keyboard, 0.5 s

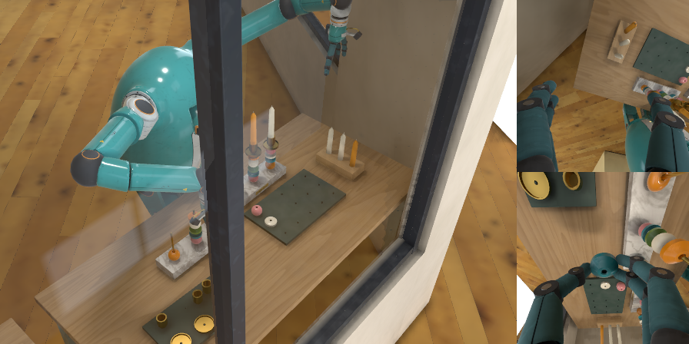R -103 1259 1153, 14 98 16, -73 0 68, 31, tips 0 -24 146, 12 26 147, -12 22 147. L 277 1038 1753, 0 100 0, -44 0 -90, 126, tips 0 75 145, 12 -74 147, -12 -74 147. Base. Camera 1432, 1 67 75, 100 -1 0

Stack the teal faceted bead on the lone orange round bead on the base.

R> a77 r19 s8 x15
